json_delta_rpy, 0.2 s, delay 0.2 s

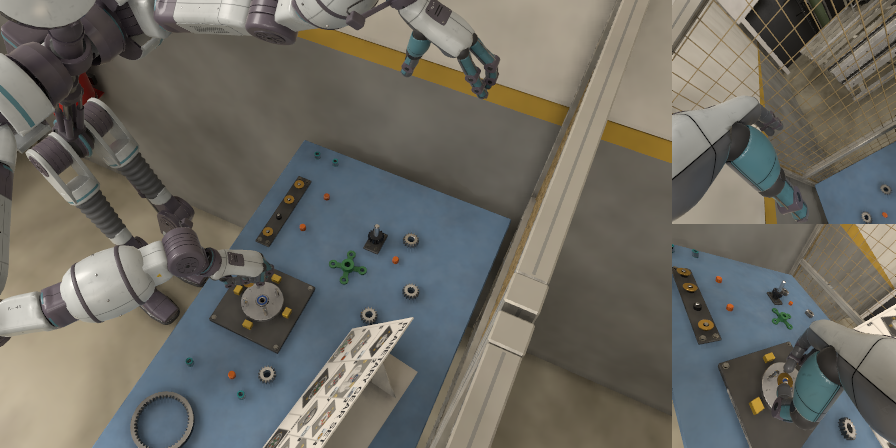R 662 -126 79, 1 1 -100, 73 68 1, 11, tips 24 35 133, 26 77 135, 9 56 79. L 952 188 669, 7 17 -98, -98 -15 -10, 119, tips 21 14 152, 30 -130 154, 6 -130 154. Camera 1253 -597 1458, -31 45 -84, 83 56 -1

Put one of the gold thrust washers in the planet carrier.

{"right": {"position": {"x": 2.0, "y": -4.8, "z": -6.1}, "rotation": {"roll": 0.2, "pitch": -0.2, "yaw": -0.1}, "grip": 0.00}, "left": {"position": {"x": 0.0, "y": 0.1, "z": 0.0}}}
